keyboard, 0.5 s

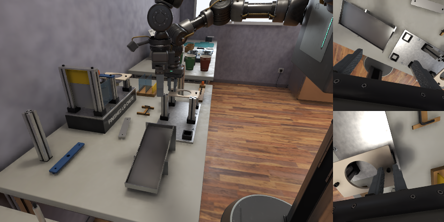R 33 394 993, 0 100 0, -95 0 31, 20. L -19 234 617, 0 100 0, -1 0 100, 110. Base. Camera 1301, 0 47 88, 100 -1 0

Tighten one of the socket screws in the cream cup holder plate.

R> q19 x20
